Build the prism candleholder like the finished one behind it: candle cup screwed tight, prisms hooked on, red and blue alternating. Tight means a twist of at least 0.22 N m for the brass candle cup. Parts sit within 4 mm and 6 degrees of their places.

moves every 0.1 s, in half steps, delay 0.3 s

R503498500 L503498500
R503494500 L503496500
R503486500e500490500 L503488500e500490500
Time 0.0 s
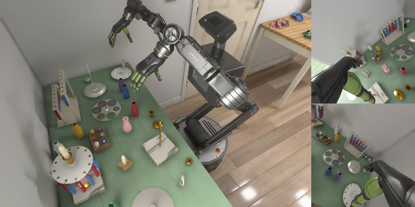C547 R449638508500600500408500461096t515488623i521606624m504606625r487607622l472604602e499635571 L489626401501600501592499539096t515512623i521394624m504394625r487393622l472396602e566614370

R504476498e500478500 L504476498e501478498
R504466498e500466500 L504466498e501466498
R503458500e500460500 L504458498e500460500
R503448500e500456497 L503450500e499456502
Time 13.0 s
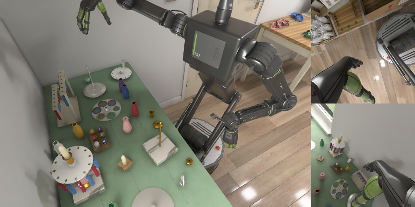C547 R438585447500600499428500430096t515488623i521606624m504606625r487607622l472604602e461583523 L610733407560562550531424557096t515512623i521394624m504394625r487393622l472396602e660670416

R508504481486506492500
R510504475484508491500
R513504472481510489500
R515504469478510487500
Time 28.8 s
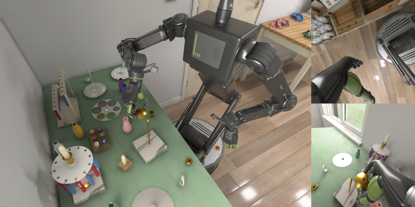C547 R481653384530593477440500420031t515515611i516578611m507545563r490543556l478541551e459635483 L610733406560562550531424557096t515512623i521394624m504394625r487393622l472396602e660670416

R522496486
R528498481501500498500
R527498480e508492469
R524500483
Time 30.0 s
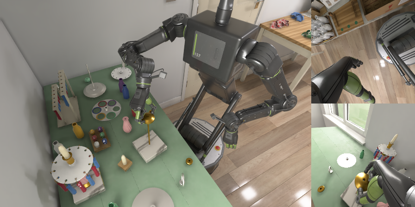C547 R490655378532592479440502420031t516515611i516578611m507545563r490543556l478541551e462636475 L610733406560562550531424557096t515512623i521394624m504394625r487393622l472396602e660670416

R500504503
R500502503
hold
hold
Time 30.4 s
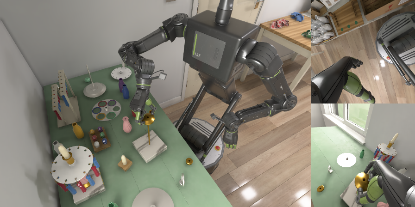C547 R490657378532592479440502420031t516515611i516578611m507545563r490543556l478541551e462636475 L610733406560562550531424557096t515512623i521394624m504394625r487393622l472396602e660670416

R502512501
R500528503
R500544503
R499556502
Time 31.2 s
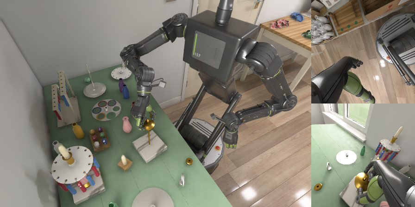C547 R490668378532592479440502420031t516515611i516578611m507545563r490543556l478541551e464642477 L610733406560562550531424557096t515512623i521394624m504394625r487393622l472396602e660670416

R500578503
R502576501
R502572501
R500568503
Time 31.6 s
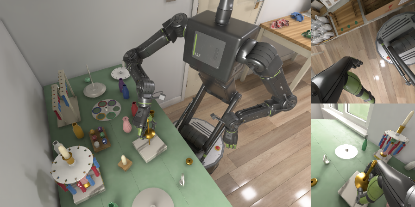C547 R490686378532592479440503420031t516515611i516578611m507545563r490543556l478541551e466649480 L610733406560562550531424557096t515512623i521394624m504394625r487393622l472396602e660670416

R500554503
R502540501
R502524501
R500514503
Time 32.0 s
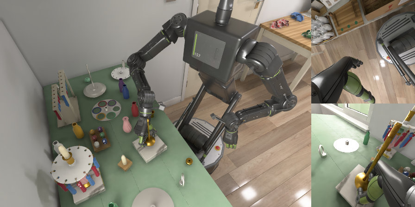C547 R490702378532592479440503420031t516516611i516579611m507545563r490543556l478541551e471656482 L610733406560562550531424557096t515512623i521394624m504394625r487393622l472396602e660670416

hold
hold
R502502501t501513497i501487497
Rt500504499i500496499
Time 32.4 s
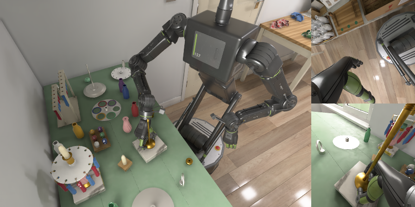C547 R490707378532592479440502420031t516516611i516578610m507545563r490543556l478541551e473659482 L610733406560562550531424557096t515512623i521394624m504394625r487393622l472396602e660670416

Rt500499502i500501502
Rt500498504i500503505
Rt499497506i500503506
hold
Rt498499502
hold
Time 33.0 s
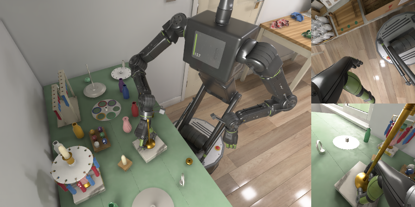C547 R490707378531592478440502420033t516515612i516580612m507545563r490543556l478541551e473659482 L610733406560562550531424557096t515512623i521394624m504394625r487393622l472396602e660670416

R499500502
R497496505t499499500
R491492509t500499500e490490507
R483484513t501499499e485484511
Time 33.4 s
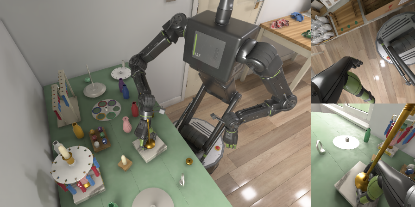C547 R490707378532592479440502420035t515513616i516581616m507545563r490543556l478541551e473659482 L610733406560562550531424557096t515512623i521394624m504394625r487393622l472396602e660670416

R477478518t502500500
R472476522t501499499i500501500m500499503r500499502l500500501
R471472523i499502500m500500506r500497503l501497503
R467468526t499498500m500500506r500498506l501498505
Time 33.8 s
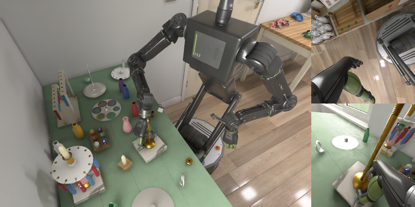C547 R487705380532592479440502420036t515512616i516582617m507545563r490543556l478541551e471657484 L610733406560562550531424557096t515512623i521394624m504394625r487393622l472396602e660670416

R465468524t499498500m500500506r500499504l501499503
R478480517m500499505r500500503l500500502
Rm500499504r500500502l500500502
R500498500r500500502
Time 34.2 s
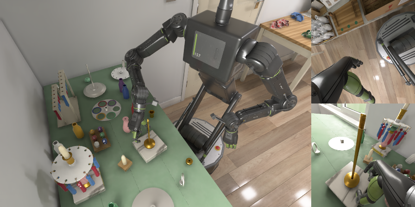C547 R481699385531592479440502420038t516511615i515583617m507545569r490540561l479539555e467653489 L610733406560562550531424557096t515512623i521394624m504394625r487393622l472396602e660670416

R500498500m500500502r500500502
Rr500500502l501500502
Rr500500502
Rt500499501i500502501
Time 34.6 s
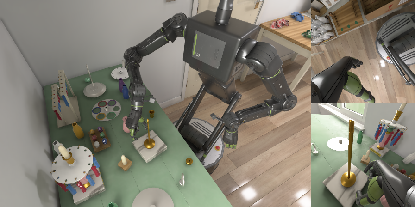C547 R479698386532592479440502420039t515510615i515584617m507543573r490540564l478539557e466652492 L610733406560562550531424557096t515512623i521394624m504394625r487393622l472396602e660670416

Rt501495504i501507505m499501511
Rt503488507i504514508m498514534
Rt500483507i505515507m499537547
Rt497485504i506511504m501557538
Rt500491501i505504501m502544518
Rt500496499i503504499m501527502
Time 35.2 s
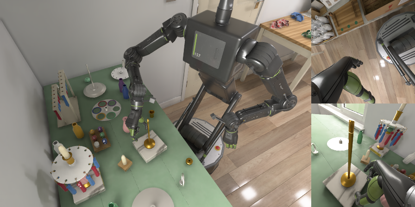C547 R479698386532592479440502420049t516504619i516592622m506544588r490540566l479539559e466652492 L610733406560562550531424557096t515512623i521394624m504394625r487393622l472396602e660670416

Ri502503499m500512499
hold
Rm500504500
hold
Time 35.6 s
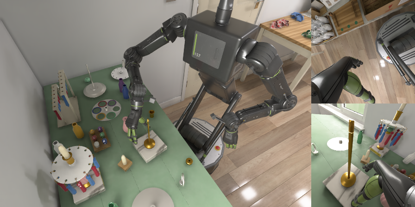C547 R479698386532592479440502420096t516489623i523602626m506599626r490540566l479539559e466652492 L610733406560562550531424557096t515512623i521394624m504394625r487393622l472396602e660670416

hold
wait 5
R495482507t499506502i500496501m500496500
R489466512498500499500t499516502i500488501m500488500
R479454522495500497500m500488500
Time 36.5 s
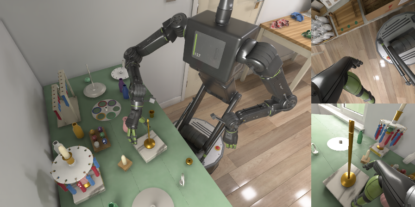C547 R479698386532592479440502420096t516488623i524605625m506606625r490540566l479539559e466652492 L610733406560562550531424557096t515512623i521394624m504394625r487393622l472396602e660670416

R471452531495500494500i500493499m500488500
R459458540493500493500t500501499i500500499m500495500
R450468546493500490500t500501499i500497499m500496500e484468557
R445484549491500489500t500504500i500499500e489470563
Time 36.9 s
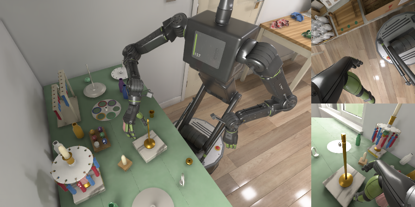C547 R476690389533591477440501420076t515503625i524593626m506595625r490540566l479539559e464649495 L610733406560562550531424557096t515512623i521394624m504394625r487393622l472396602e660670416

R438498552491500489500t501513500i500494500m500494499r500500498l500501498
R434516554491500489500t500499500i500499500m500499500r499500500l500500501
R436530552490500490500t500496500r500500501l500500501
R445536547493500493500
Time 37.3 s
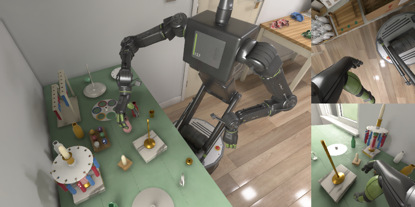C547 R465685399539587471440501420069t515506624i524591625m506590625r490540566l479539559e461643507 L610733406560562550531424557096t515512623i521394624m504394625r487393622l472396602e660670416

R458534539496500495500
R471530526
R483526517498500499500
R494516508
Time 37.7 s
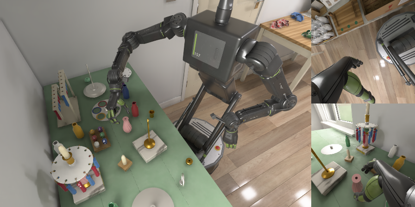C547 R452691410545583466440500420069t515505625i524589625m506589625r490540566l479539560e462641518 L609733407560562550531424557096t515512623i521394624m504394625r487393622l472396602e660670416

hold
hold
hold
hold
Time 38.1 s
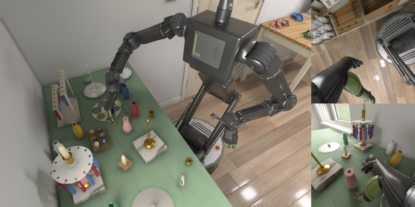C547 R449696413546582465440500420070t515504625i524589625m506589625r490540566l479539560e463642520 L610733407560562550531424557096t515512623i521394624m504394625r487393622l472396602e660670416

R501498498
R502498497
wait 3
R510512493
R519524484
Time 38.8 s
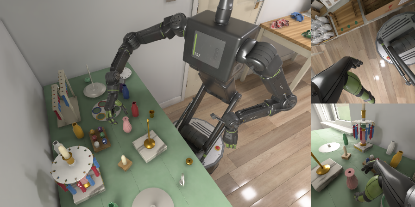C547 R449696413546582465440500420070t515504625i524589625m506589625r490540566l479539560e463642520 L610733407560562550531424557096t515512623i521394624m504394625r487393622l472396602e660670416

R520528482
R516522484
R515518489
R514516490
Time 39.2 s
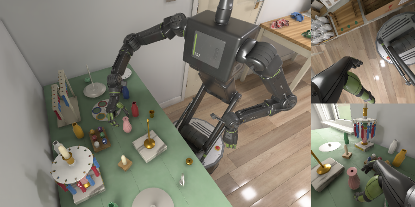C547 R451699411546582465440500420070t515504625i524589625m506589625r490540566l479539560e463644518 L610733407560562550531424557096t515512623i521394624m504394625r487393622l472396602e660670416

R514516490
R514516490
R513516492
R510514493
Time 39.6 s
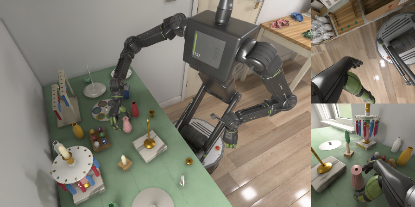C547 R454704408546582465440500420070t515504625i524589625m506589625r490540566l479539560e464647516 L610733407560562550531424557096t515512623i521394624m504394625r487393622l472396602e660670416

hold
R503500500
hold
hold
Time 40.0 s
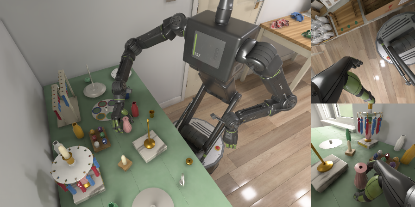C547 R457707406546582465440500420070t515504625i524589625m506589625r490540566l479539560e465649514 L610733406560562550531424557096t515512623i521394624m504394625r487393622l472396602e660670416

R500498500
hold
R498498499
hold
R499498502
hold
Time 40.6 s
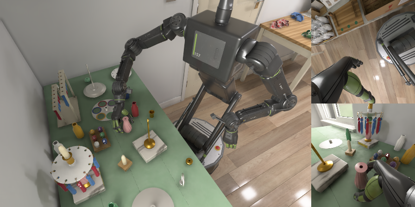C547 R457707406546582465440500420070t515504625i524589625m506589625r490540566l479539560e465649514 L610733406560562550531424557096t515512623i521394624m504394625r487393622l472396602e660670416

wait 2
Rt500504500i500494500m500495500
hold
Rt500504500m500495500
Rt500504500i500495500m500495500
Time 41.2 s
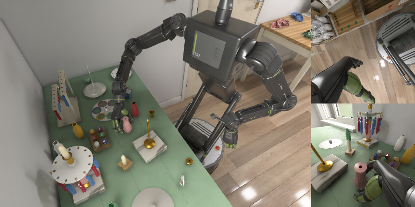C547 R456707406546582465440500420070t515504625i524589625m506589625r490540566l479539560e465649514 L610733407560562550531424557096t515512623i521394624m504394625r487393622l472396602e660670416

Rt500504500i500495500m500495500
Rt500504500i500495500m500495500
Rt500504500i500495500m500495500
Rt500504500i500495500m500495500
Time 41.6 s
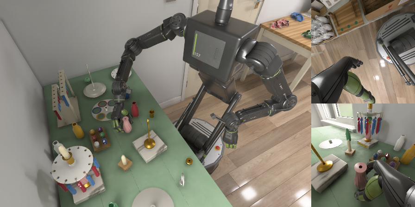C547 R456707406546582465440500420059t515508625i524583625m506583625r490540566l479539560e465649514 L610733406560562550531424557096t515512623i521394624m504394625r487393622l472396602e660670416

Rt500504500i500495500m500495500
Rt500504500i500495500m501500500
Rt500504500i500501500m500501500
Rt500505500
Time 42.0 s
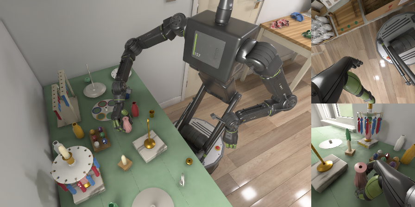C547 R456707406546582465440500420048t515513625i524576625m506577625r490540566l479539560e465649514 L610733406560562550531424557096t515512623i521394624m504394625r487393622l472396602e660670416

Rt500501500i500499500m500499500
Rt501510498i499493499m500494498r500500498l500500499
Rt502520495i499487498m500489497r500500497l500500497
Rt502528492i499485497m500486496l501500497
R501492498r500500497e494490501
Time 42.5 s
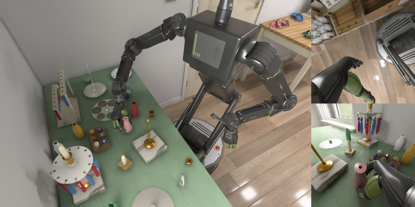C547 R456707406546582465440500420043t515518625i524575625m506576625r490540566l479539560e465649514 L610733407560562550531424557096t515512623i521394624m504394625r487393622l472396602e660670416

R501480498t502528492i498484496m499486496r500500497l501501497
R500468500m499486496
R499464502t504527492r500500497
R503460500t504528492r499500497l500500498
R506452495
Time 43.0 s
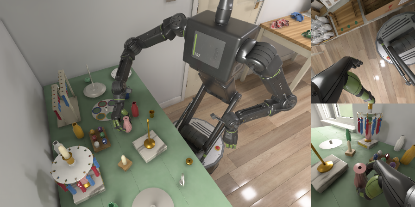C547 R457706406546582466440500420038t514520624i524573625m506574625r491540562l479539556e464648514 L609733406560562550531424557096t515512623i521394624m504394625r487393622l472396602e660670416

R514440488500498500500r500501497l500500498
R522428479500494500500
R532418469500490500500
R540412457500486500500t505528492r499501499l500501499
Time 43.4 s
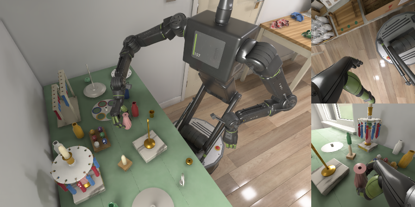C547 R457698406546582465440500420038t514520624i524572625m506574625r490540559l479540553e463645515 L609733407560562550531424557096t515512623i521394624m504394625r487393622l472396602e660670416

R544408453500484500500
R545408451500484500500
R542408451500484500500r500502499l500501499e486470441
R540406455500486500500e487464442
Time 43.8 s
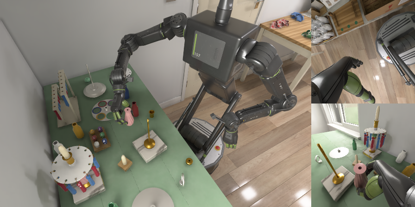C547 R463681399548582469445500416038t514520624i524572625m506574625r490541557l479540552e460641510 L609733407560562550531424557096t515512623i521394624m504394625r487393622l472396602e660670416

R533408460500488500500
R525416469500490500500
R518430478500492500500
R514444488498494499500
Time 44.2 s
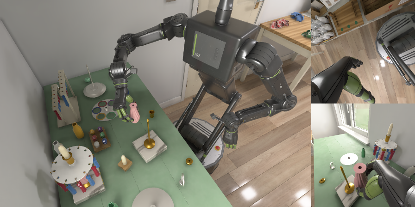C547 R473661389551582475456500410038t515520624i524572625m506573625r490543556l478542551e457635498 L609733406560562550531424557096t515512623i521394624m504394625r487393622l472396602e660670416

R509464494498496499500
R504484498
R502494501
hold
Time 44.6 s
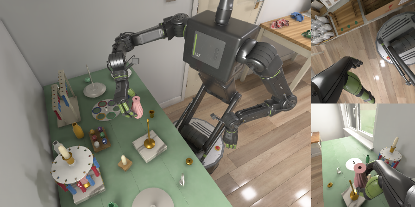C547 R477646383553582478461500408038t515520624i524572625m506573625r490543556l478542551e456629490 L610733406560562550531424557096t515512623i521394624m504394625r487393622l472396602e660670416

hold
hold
hold
R502496504
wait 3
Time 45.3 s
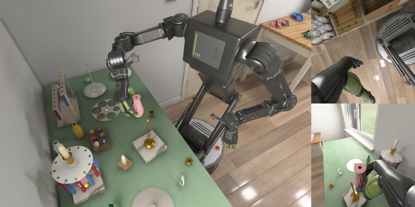C547 R478645383553582478462500407038t515520624i524572625m506573625r490543556l478542551e456628489 L610733406560562550531424557096t515512623i521394624m504394625r487393622l472396602e660670416

R515498496
R527498490501500498500
R534500487
R533500489
R531502490501500498500t502528492
